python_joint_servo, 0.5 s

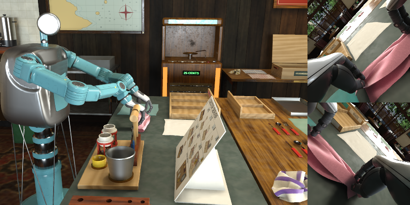R joints 78 24 -87 87 38 -70 70, 587 -87 40, 1 -2 -100, 100 3 0, 1, tips 15 34 123, 21 53 124, 3 48 125. L joints 65 22 -67 84 29 -72 53, 602 93 41, 3 2 -100, -100 9 -2, 6, tips 12 -38 123, 20 -50 125, 4 -68 124. Torso joints 324. Base. Camera 747 -1573 601, -5 96 -28, 100 5 1
right.servo_j([1.353, 0.415, -1.519, 1.513, 0.656, -1.213, 1.217])
right.gripper.move(0.001)
right.move_thumb(0.015, 0.034, 0.123)
right.move_index(0.021, 0.053, 0.124)
right.move_middle(0.003, 0.048, 0.125)
left.servo_j([1.132, 0.378, -1.171, 1.465, 0.509, -1.256, 0.921])
left.gripper.move(0.006)
left.move_thumb(0.012, -0.038, 0.123)
left.move_index(0.020, -0.050, 0.125)
left.move_middle(0.004, -0.068, 0.124)
torso.move(0.324)
base.move(0.000, 0.000, 0.000)

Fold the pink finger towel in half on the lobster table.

right.servo_j([1.400, 0.429, -1.482, 1.557, 0.707, -1.277, 1.191])
right.gripper.move(0.000)
right.move_thumb(0.016, 0.046, 0.120)
right.move_index(0.021, 0.047, 0.122)
right.move_middle(0.004, 0.042, 0.123)
left.servo_j([1.177, 0.385, -1.139, 1.511, 0.552, -1.331, 0.903])
left.gripper.move(0.000)
left.move_thumb(0.016, -0.051, 0.119)
left.move_index(0.020, -0.039, 0.120)
